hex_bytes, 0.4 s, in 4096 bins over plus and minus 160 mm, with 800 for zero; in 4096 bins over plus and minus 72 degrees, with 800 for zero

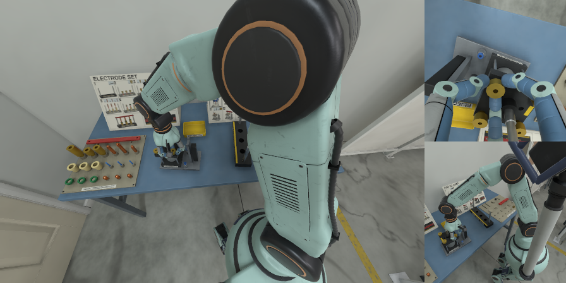R -166 510 316, 0 100 0, -98 0 21, 21, tips 0 -18 147, 16 9 147, -17 10 147. Base. Head -24 54. Camera 1520, 0 81 58, 100 0 0

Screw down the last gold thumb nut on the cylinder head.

8028088008077FF9D1F958008967AB7387947848CB785793800800800800800
